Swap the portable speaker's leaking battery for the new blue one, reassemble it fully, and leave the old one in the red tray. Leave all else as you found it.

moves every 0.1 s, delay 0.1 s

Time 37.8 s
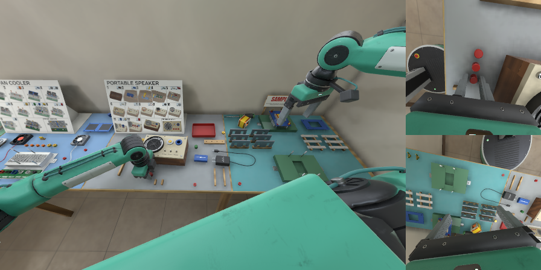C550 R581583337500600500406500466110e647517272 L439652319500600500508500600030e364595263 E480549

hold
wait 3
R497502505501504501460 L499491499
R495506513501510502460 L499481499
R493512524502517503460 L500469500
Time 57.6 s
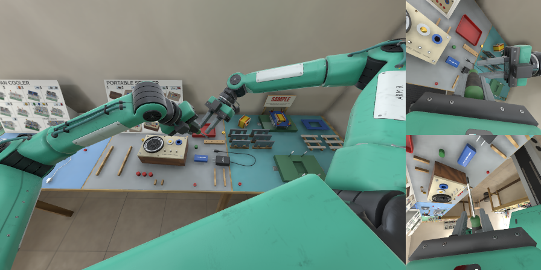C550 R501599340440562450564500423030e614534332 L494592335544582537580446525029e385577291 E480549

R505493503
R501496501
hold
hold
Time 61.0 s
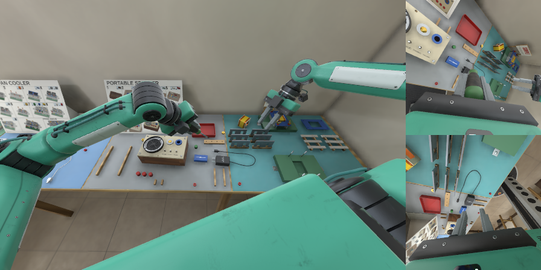C550 R562599345462589477546497411030e647534291 L494591335544582537580446525029e384577291 E480549

R509509492501500497500e507522494
R507509492501499497500e505524497
R504509492501499497500e504523498
R501509494501498496500e502524503
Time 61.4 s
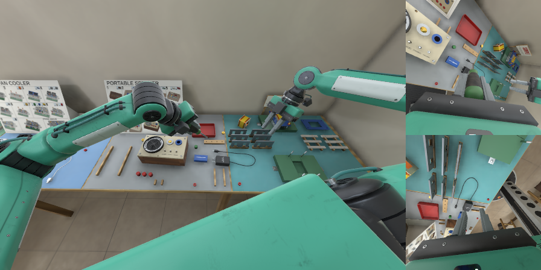C550 R567604342466592479545496411030e650543287 L494592335544582537580446525029e384577291 E480549

R498509495502498496500e501525505
R496508495502497496500e500525507
R495507497502497497500e499522509
R494506498502497497500e497519510
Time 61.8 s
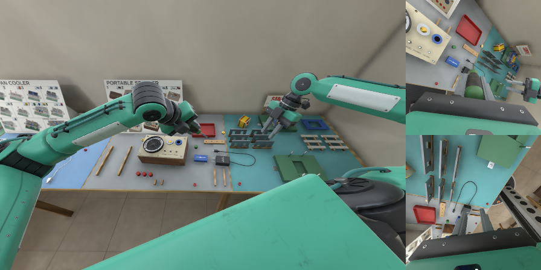C550 R567608341471594480548496412030e650550288 L494592335544582537580446525029e384577291 E480549

R493505498503497496500
R493504499503496496500
R492503500503496496500e494515513 Le500500501
R492502500503496495500e494513514
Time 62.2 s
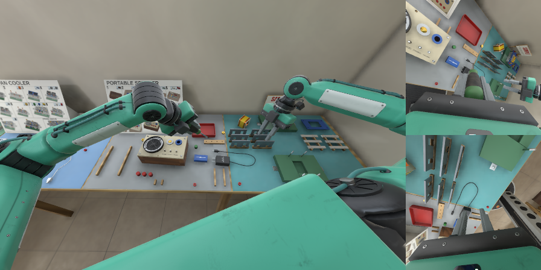C550 R564611341477596482552496415030e649557292 L494592335544582537580446525029e384577291 E480549

R491501501504496495500e493510516
R491501501504496496500e493507515
R492499502504497496500e493505514
R493498502504497495500e493504514
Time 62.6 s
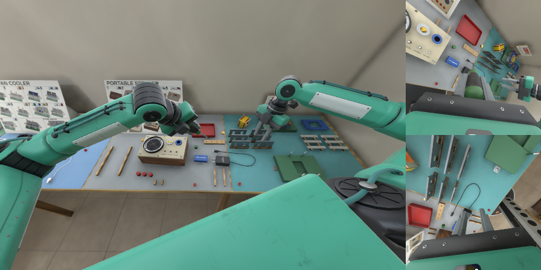C550 R561612341484598486556497417030e647561297 L494592335544582537580446525029e384577291 E480549

R493498502504497495500e494503513
R493498502504497496500e494502512
R494497503504497496500e495501511
R495497502504497496500e495500510
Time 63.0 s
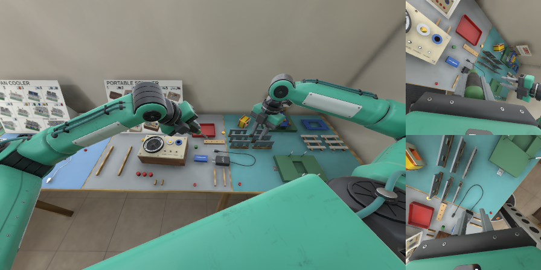C550 R558611343491599491560498420030e644562302 L494592335544582537580446525029e384577291 E480549

R496497502504498497500e494499509
R496497502503498497500e496499508
R496496502503499497500e496499508
R497497501503499497500e496499507
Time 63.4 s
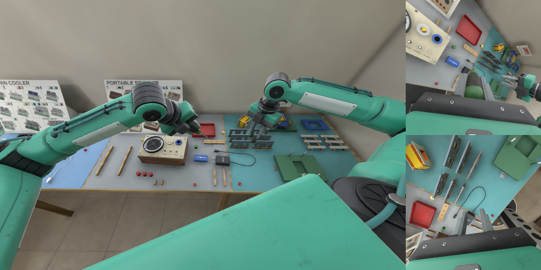C550 R557611344496600496563499422030e642561306 L494591335544582537580446525029e384577291 E480549

R498497500502499498500
R498497500501499499500
R498498500501499499500
hold
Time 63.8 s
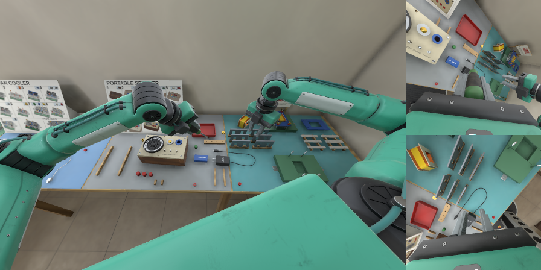C550 R556610345499600499564500423030e641561308 L494592335544582537580446525029e384577291 E480549

hold
hold
L499495499501502500500
L499492499501505501500
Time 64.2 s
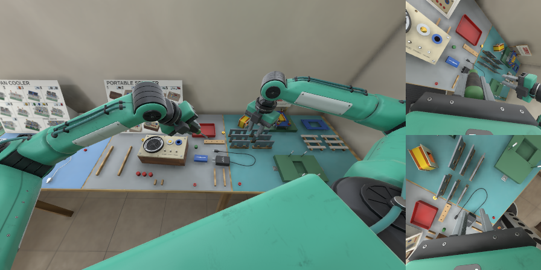C550 R555610345500600500564500423030e640561308 L494591335544582537580446525029e384577291 E480549

L499494500501511502500
L498498501501519503500
L497500503501527505500
L496500504501532506500
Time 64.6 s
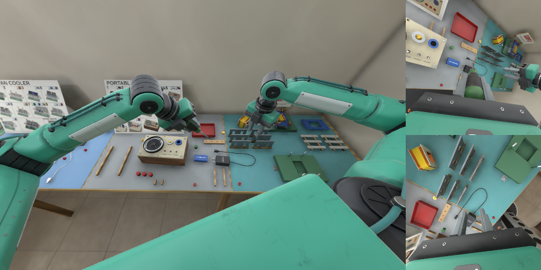C550 R555610345500600500564500423030e640561308 L493590336548583528586449506029e384575291 E480549

L496500504501534507500
L495499504502535507500
L495499504502535507500
L494500504502535507500
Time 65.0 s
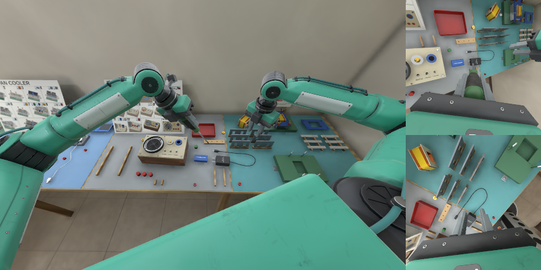C550 R556610345500600500564500423030e640561308 L491590338548588505582457461029e386573293 E480549

L493500504502535507500
L493499504502535507500
L492499505502535507500
L492500505501535507500
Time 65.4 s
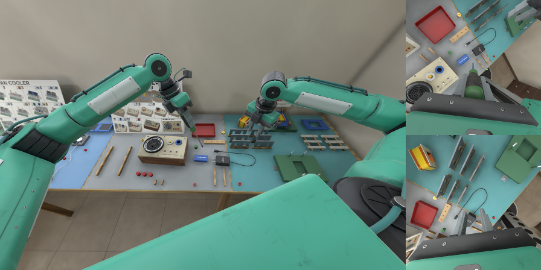C550 R555610345500600500564500423030e640561308 L489590341536592485554466423029e394569298 E480549

L492500506502536506500e520477511
Re500500501 L492499506503536505500e516464509
Re500500501 L491498507504535503500e514465507
L492499508505535501500e513472505
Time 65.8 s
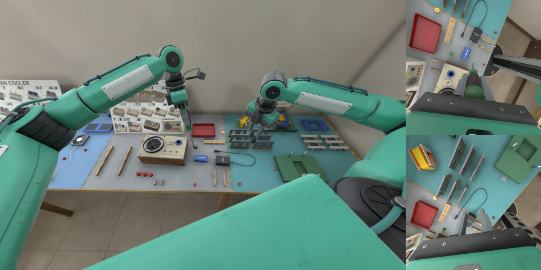C550 R555610345500600500564500423030e640561308 L486591344517595474510472405029e402559302 E480549

R499498499 L493499508506535499500e510480503
L493499508506535498500e509489503
L493499509506535497500e506487501
L494499509506536497500e505483500
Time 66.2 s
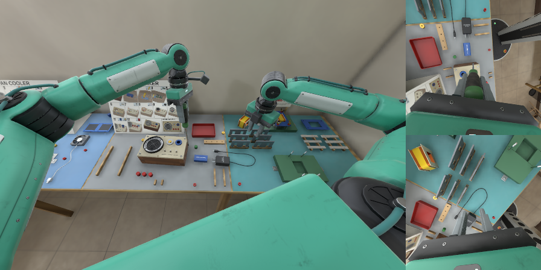C550 R555610345500600500564500423030e640561308 L482591349504597477454481413029e406549304 E480549

L495499509506536497500e504490500
L495498509506535497500e502498500
L494499510506535497500e501501500
L494499509506535497500e500500500
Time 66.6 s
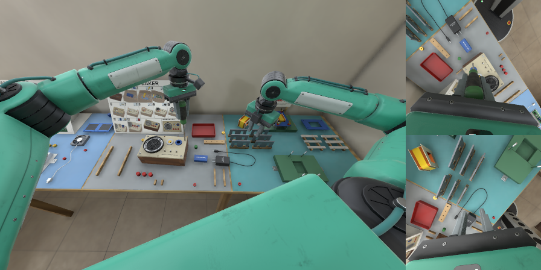C550 R555610345500600500564500423030e640561308 L481591353499599484419490442029e407546304 E480549

L495499509506535497500
L496499509506535497500
L496499509505533497500
L496500507505528497500
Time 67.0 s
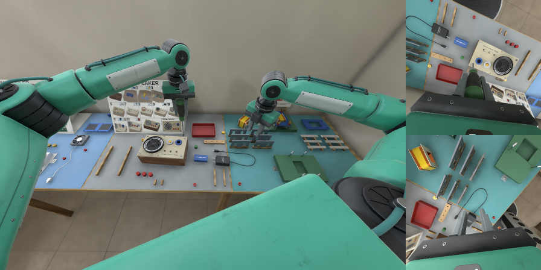C550 R555609345500600500564500423030e640561308 L479591358498600495400497496029e406547303 E480549

L497505505504521498500
L498510502502513499500
L499513500501507499500
L499512499e499504500
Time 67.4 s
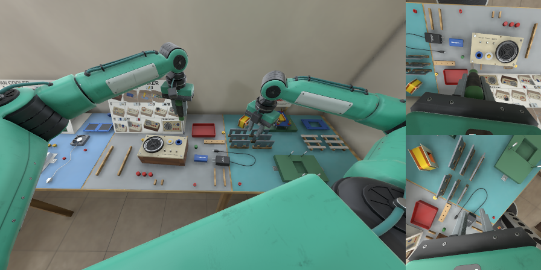C550 R555609345500600500564500423030e640561308 L478594360499600499402499518029e404549303 E480549

L499507498
L500501498
hold
hold
hold
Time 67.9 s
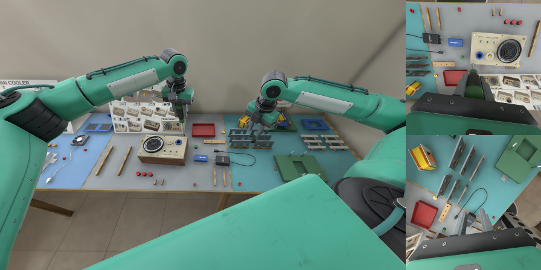C550 R555609345500600500564500423030e640561308 L478597360500600499402500519029e404550303 E480549

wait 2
L500500498
L500502498
L500504497
L500504497
L500504497
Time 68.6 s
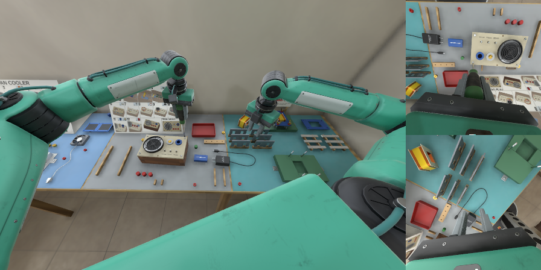C550 R555609345500600500564500423030e640561308 L478599359500600499402500519029e404551303 E480549

L500504497
L499505498
L499505498
L499497498
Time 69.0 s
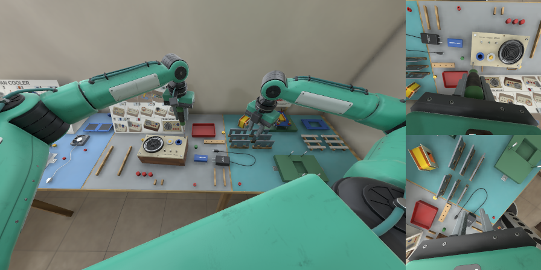C550 R555609345500600500564500423030e640561308 L478600359500600500402500519029e403552303 E480549

hold
L500498499
hold
hold
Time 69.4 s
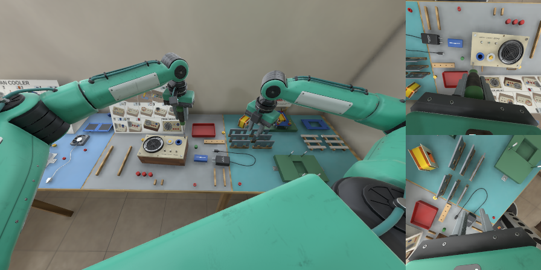C550 R555609345500600500564500423030e640561308 L479600359499600500402500519029e403552303 E480549

hold
L499500498500476500500
L499502498500452500500
L499502498500444500500e501499500
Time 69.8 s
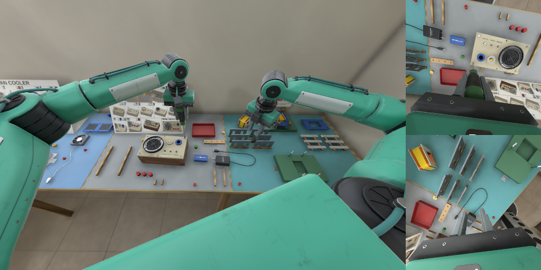C550 R555609345500600500564500423030e640561308 L479600359499600500400499494029e403552303 E480549

L499502498500443500500
L499502498500442500500
L499502498499442500500e502501501
L499502499499442500500
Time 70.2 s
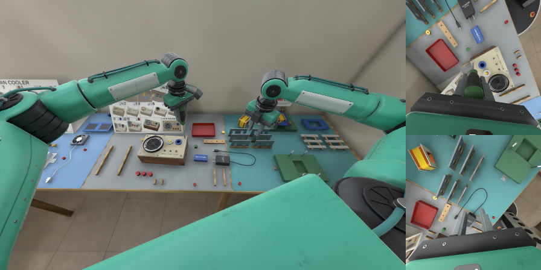C550 R555609345500600500564500423030e640561308 L479600359500600500439500421029e403551303 E480549

L499502498499442500500
L499502498499442500500e501499500
L499501498499442500500
L499501498499442500500
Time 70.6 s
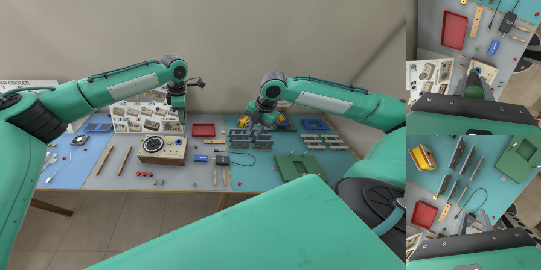C550 R555609345500600500564500423030e640560308 L479600359501600500520500402029e403551303 E480549

L499501498499442500500e502500501
L499501498499442500500
L499501498499442500500e501498500
L499501498499443500500
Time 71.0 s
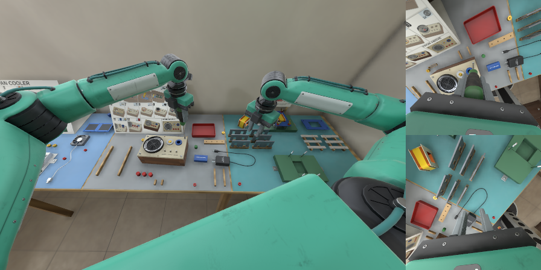C550 R555610345500600500564500423030e640561308 L479601360501600500588499452029e403550303 E480549

L499501498499441500500
L499501498499441500500e503498501
L498501497499442500500
L499501497499443500500
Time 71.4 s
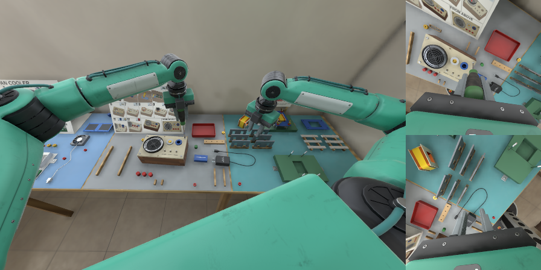C550 R555609345500600500564500423030e640561308 L478600360501600501593499536029e403549303 E480549

L499501497499443500500e503497501
L499501497499442500500
L499501497499446500500
L499501497499466500500
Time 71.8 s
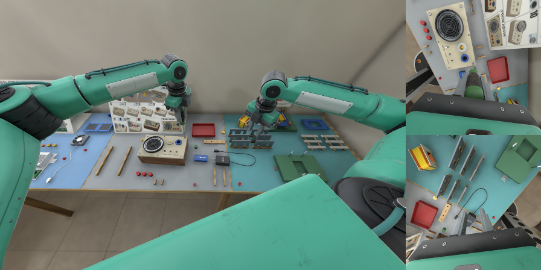C550 R555609345500600500564500423030e640561308 L478600360500600501535499594029e403547302 E480549

L499501498499487500500
hold
hold
L499495498499502500500
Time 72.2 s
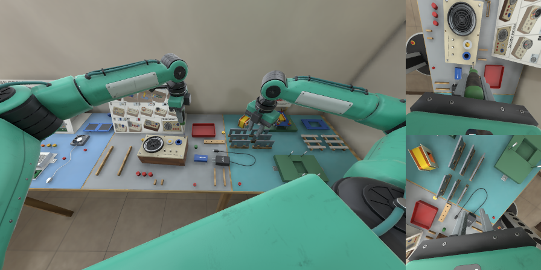C550 R555609345500600500564500423030e640561308 L478600360500600501514499599029e403547302 E480549

L499490498499507500500e504493501
L499490498499526500500e502495500
L500495499500546500500e502502501
L500498499500555500500e503505502
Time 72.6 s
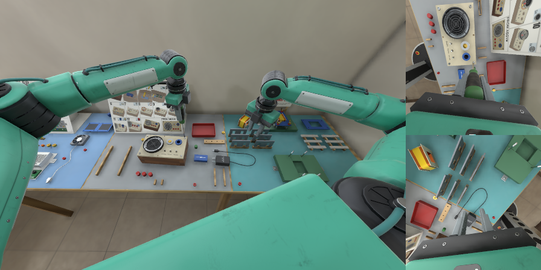C550 R555609345500600500564500423030e640561308 L478598359500600500540500592029e403545302 E480549

L500499499500558500500
L500499499500557500500
L500499499500557500500e502503501
L500499498500557500500
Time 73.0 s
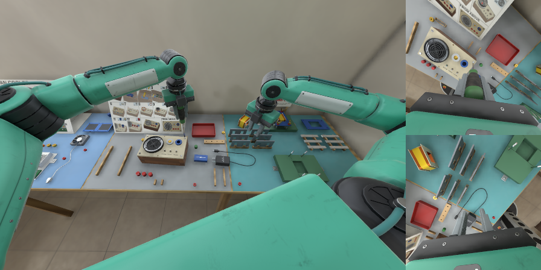C550 R555609345500600500564500423030e640561308 L478598359501600500595499530029e403548302 E480549

L500498498500558500500
L499499498499557500500e502503501
L499499498499558500500
L500499498500557500500
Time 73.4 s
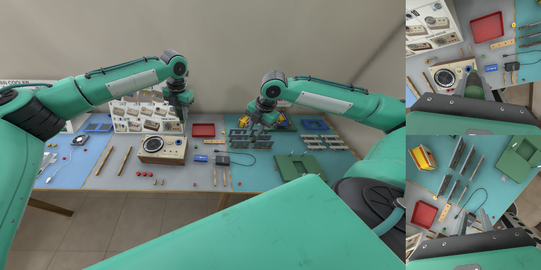C550 R555609345500600500564500423030e640561308 L478598359501600499585499448029e403549303 E480549

L500499498500558500500e501503500
L500499498500557500500
L500499498500557500500
L499499498500558500500e502501501
